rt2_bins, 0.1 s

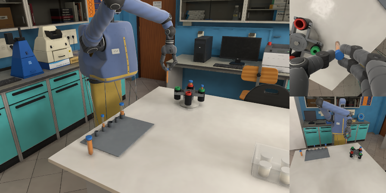R 590 117 1224, -3 -4 -100, -59 -81 5, 5, tips 0 -15 175, 15 13 178, -15 11 177. Base. Camera 1724 -1063 1666, -71 59 -38, 65 76 -2

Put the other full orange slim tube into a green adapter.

0 127 151 123 128 128 128 255 128 128 128 128 128 128 128 128 128 128 128 128
